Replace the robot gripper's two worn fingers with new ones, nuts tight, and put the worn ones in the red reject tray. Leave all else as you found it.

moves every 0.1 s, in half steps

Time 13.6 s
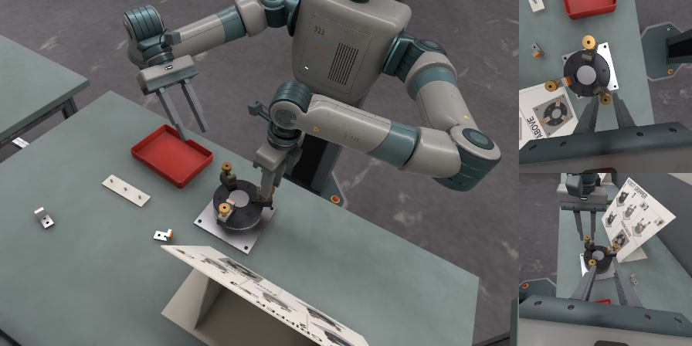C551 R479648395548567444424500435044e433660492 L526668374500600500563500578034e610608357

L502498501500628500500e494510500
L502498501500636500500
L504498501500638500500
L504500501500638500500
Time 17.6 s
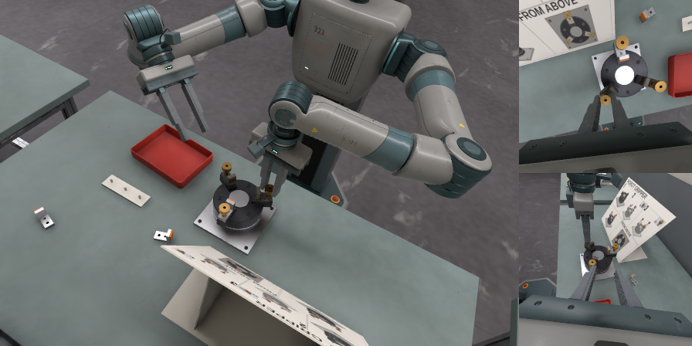C551 R479648395548567444424500435044e433660492 L526668374500600500413500550024e609613357

L503498503500364500500
L503498503500362500500e497492501
L501498503500362500500
L501498503499362502500e499484502
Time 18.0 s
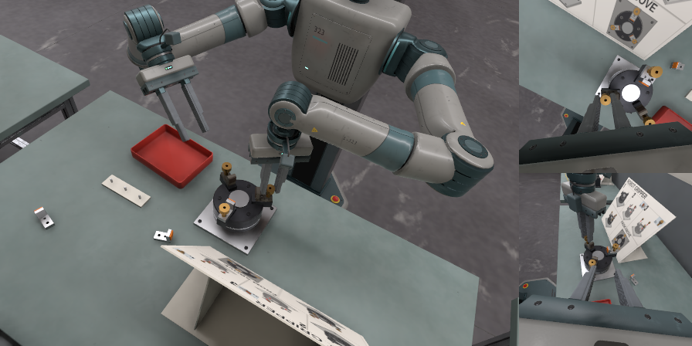C551 R479648395548567444424500435044e433660492 L526668374501600500403500475024e609611357

L501498503499362502500
L501498503499362502500
L501498503499362502500
L501498503499364502500e499486502
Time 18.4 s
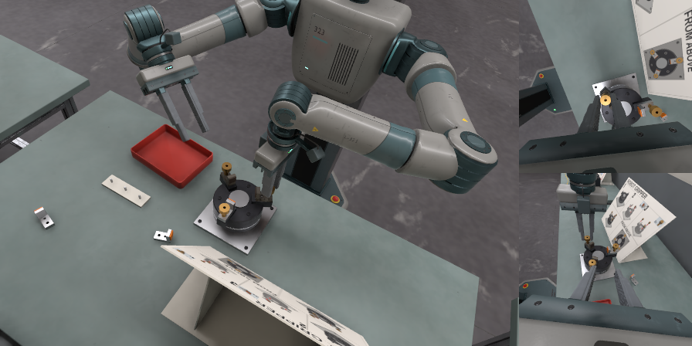C551 R479648395548567444424500435044e433660492 L526668374501600500449500414024e609609357

L501498503499364502500
L501498503499364502500
L502498501499362502500
L502498501500362500500
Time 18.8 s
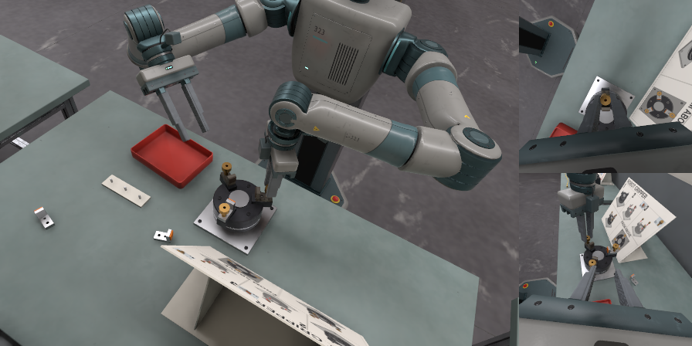C551 R479648395548567444424500435044e433660492 L526668374500600500523500403024e610607358

L502498501500362500500e497484503
L502498501498362499500
L502498501498362499500
L502498501498362499500
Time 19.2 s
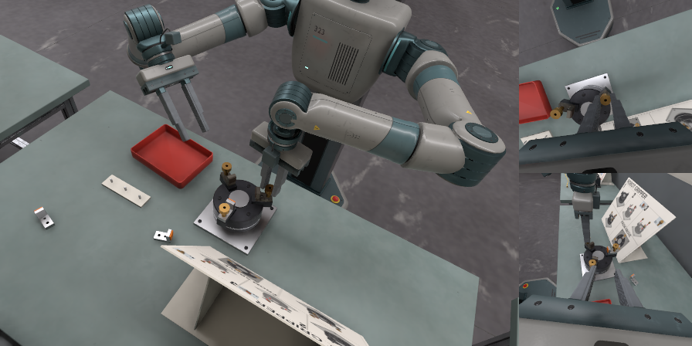C551 R479648395548567444424500435044e433660492 L526668374500600500585500447024e610604358

L502496501498364499500e499482504
L502496501498364499500
L502496501498362499500
L502496501500362500500
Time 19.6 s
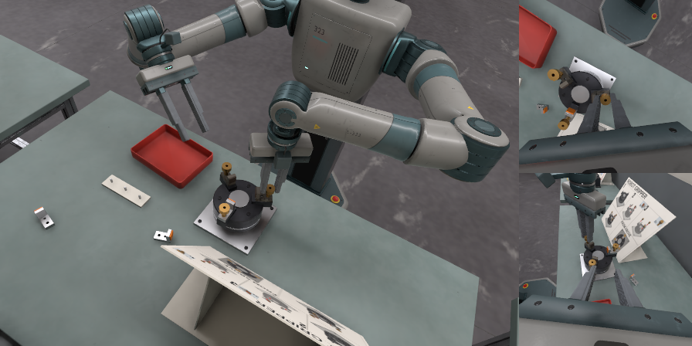C551 R479648395548567444424500435044e433660492 L526668374500600500598500521024e610601358

L502496501500362500500e496480505
L502496501500386500500
L502496501500428500500
L502496501500466500500
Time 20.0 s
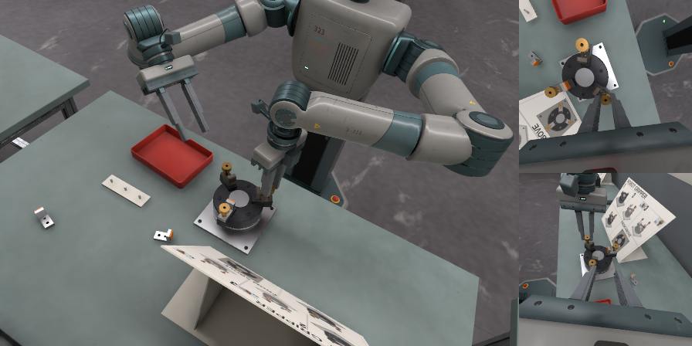C551 R479648395548567444424500435044e433660492 L526668374500600500565500576024e610599359

hold
hold
hold
L504496501500500500510
